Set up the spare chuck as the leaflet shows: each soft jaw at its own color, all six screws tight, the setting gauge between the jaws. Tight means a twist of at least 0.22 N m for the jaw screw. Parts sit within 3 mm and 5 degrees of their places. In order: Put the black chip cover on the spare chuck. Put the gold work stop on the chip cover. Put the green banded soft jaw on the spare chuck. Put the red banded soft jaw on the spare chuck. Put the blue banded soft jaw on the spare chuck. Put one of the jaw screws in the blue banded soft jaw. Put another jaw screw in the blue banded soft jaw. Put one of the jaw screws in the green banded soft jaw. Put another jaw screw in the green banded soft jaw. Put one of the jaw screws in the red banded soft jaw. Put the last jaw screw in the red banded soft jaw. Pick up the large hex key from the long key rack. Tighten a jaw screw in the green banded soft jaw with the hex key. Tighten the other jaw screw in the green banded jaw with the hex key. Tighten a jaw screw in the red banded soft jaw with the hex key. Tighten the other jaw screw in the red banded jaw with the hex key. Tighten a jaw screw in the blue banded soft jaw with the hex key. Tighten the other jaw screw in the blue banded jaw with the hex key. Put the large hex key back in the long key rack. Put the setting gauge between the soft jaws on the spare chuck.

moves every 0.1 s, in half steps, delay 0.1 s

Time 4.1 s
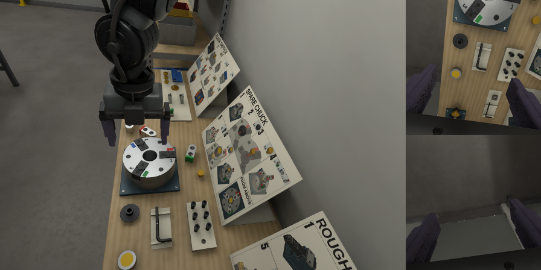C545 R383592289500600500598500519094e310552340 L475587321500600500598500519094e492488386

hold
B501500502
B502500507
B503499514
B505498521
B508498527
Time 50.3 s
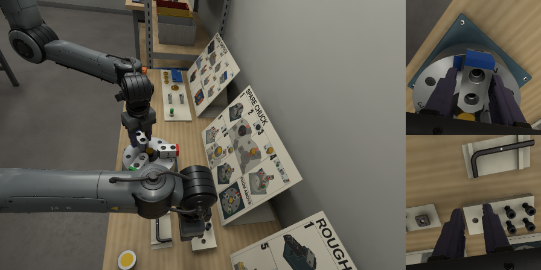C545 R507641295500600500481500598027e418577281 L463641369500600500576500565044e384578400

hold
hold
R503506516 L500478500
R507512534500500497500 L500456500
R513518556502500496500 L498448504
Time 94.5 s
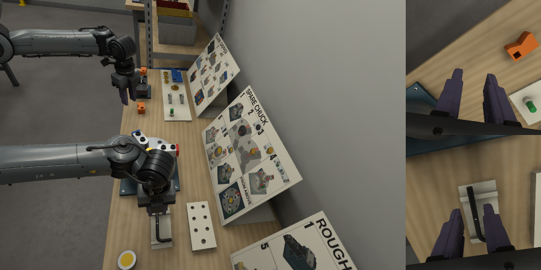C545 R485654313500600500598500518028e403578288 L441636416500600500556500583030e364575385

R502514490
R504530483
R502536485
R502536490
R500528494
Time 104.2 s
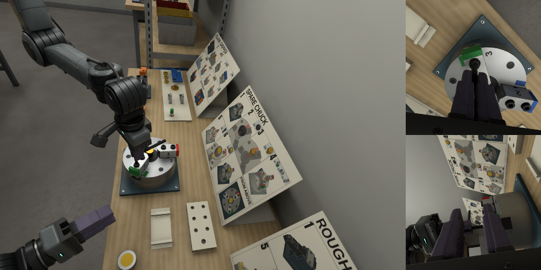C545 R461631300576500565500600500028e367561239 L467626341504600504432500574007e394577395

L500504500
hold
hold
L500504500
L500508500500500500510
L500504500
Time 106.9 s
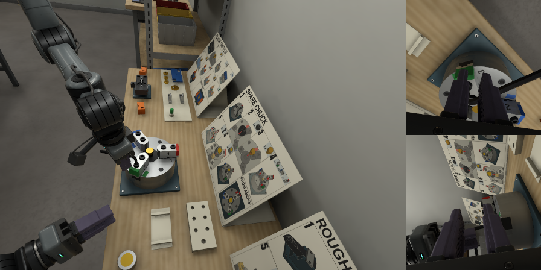C545 R460631300576500565500600500028e367561239 L457628339507599512430496571017e395577403

L556500576500498500500
L586500530
L589500476
L559498428500498500500
L513498407
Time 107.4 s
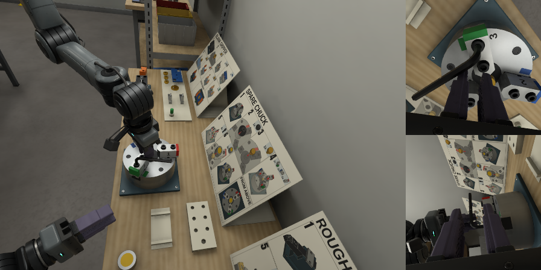C545 R461631300576500565500600500028e367561240 L475628339506599512429496570017e404576396

L456500421
L417500456
L409502512500498500500
L429502562e436516566
L477502588500498500500e445510558
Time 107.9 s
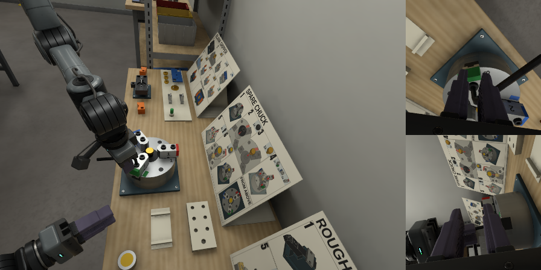C545 R460631300576500565500600500028e367561239 L457628339507599512428496569017e397577401

L530502589
L574500552500498500500
L593500505
L578500449500498500500
L540500413
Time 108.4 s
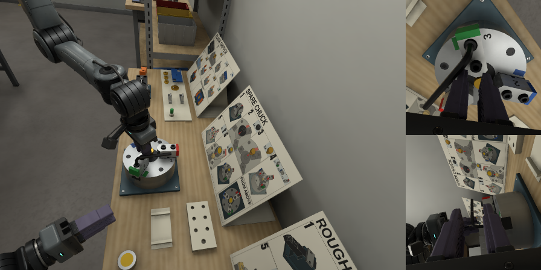C545 R461631300576500565500600500028e367561239 L474629344506599512427496568017e402576397

L482500411
L434500436499498499500
L409500486
L415500537500498500500
L454502577500498500500
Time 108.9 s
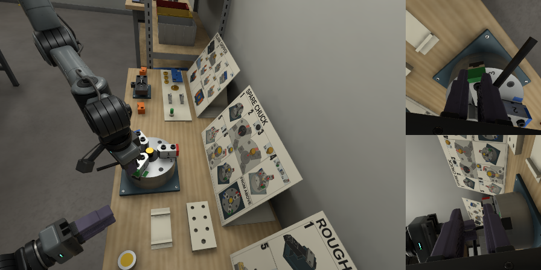C545 R460631300576500565500600500028e367561239 L457629337507599512426497567017e399577399

L501502594
L554502572500498500500
L589502533
L589498473
L563498429500498500500
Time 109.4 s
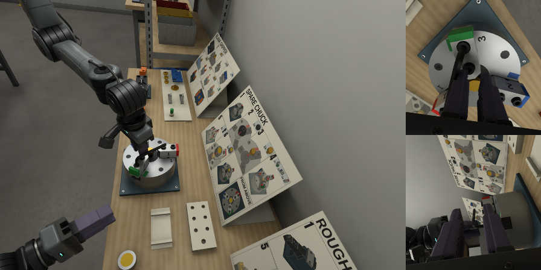C545 R461631300576500565500600500028e367561239 L472629346507599512425497566017e401577400

L509498411
L456500419501498499500
L418502461
L408502508499498499500
L432502562
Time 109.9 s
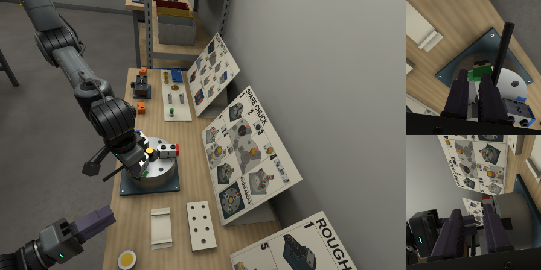C545 R461631300576500565500600500028e367561239 L461629332507599512424498565017e401577397

L474502591
L533500584497498503500
L568500560494498505500
L552500531
L517502509499500501500
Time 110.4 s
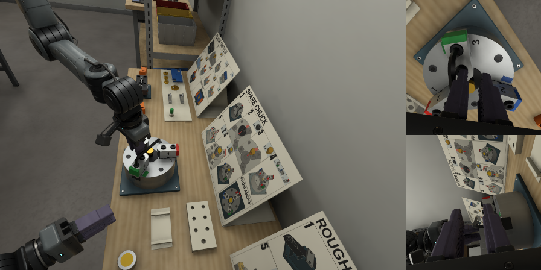C545 R461631300576500565500600500028e367561239 L467629351505600509423498564017e394578403

hold
hold
L497478503
L494462500500500500507e492500497
L500472476494500503500
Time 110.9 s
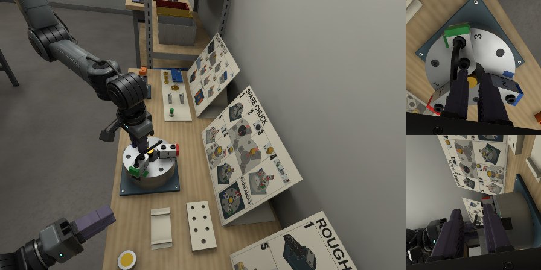C545 R460631300576500565500600500028e367561239 L466624350504600508423498564017e393578403

L505490452488500505500
L507504451488500508500
L502516466491500505500
L498522483
L499522496499500501476
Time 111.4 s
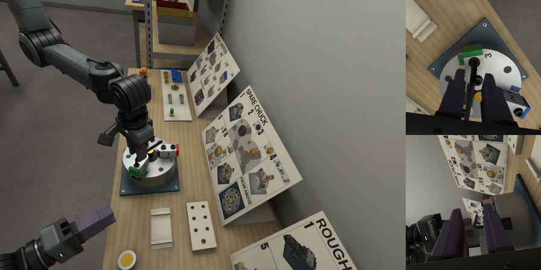C545 R461631300576500565500600500028e367561240 L467627341500600500423500564024e393578393

L501514499
L500508500
hold
hold
hold
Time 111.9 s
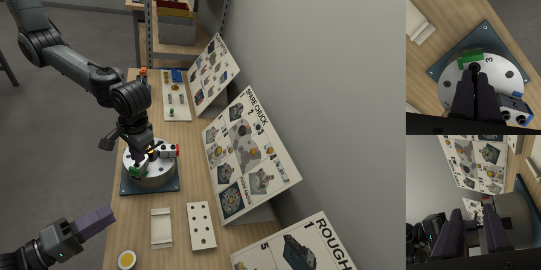C545 R461631300576500565500600500028e367561239 L467629341500600500423500564007e393578393

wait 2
L501500499501514499500
L501500499502530496500
L501500499502534496500
L501500499500534497500
L501500499501534499500
